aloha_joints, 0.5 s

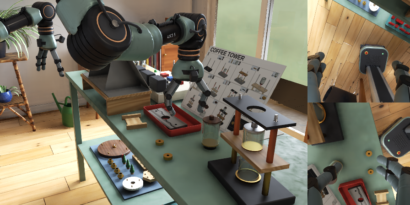R joints -2 35 96 35 -93 -135, 408 -421 185, 0 0 -100, -75 66 0, 68, tips 0 -42 146, 12 43 147, -12 43 147. L joints -4 0 111 0 -106 90, 390 238 193, 0 0 -100, 0 -100 0, 126, tips 0 75 145, 12 -74 147, -12 -74 147. Torso joints 940. Base. Camera -304 -889 525, 72 60 -36, 64 -77 0
[-0.072, 0.005, 1.929, 0.004, -1.857, 1.572, 1.00, 0.000, 0.075, 0.145, 0.012, -0.074, 0.147, -0.012, -0.074, 0.147, -0.036, 0.618, 1.682, 0.618, -1.628, -2.360, 0.54, 0.000, -0.042, 0.146, 0.012, 0.043, 0.147, -0.012, 0.043, 0.147, 0.940, 0.000, 0.000, 0.000]

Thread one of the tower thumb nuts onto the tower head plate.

[-0.071, 0.005, 1.928, 0.003, -1.857, 1.572, 1.00, 0.000, 0.075, 0.145, 0.012, -0.074, 0.147, -0.012, -0.074, 0.147, -0.053, 0.378, 1.513, 0.382, -1.459, -2.397, 0.41, 0.000, -0.035, 0.146, 0.012, 0.034, 0.147, -0.012, 0.034, 0.147, 0.940, 0.000, 0.000, 0.000]
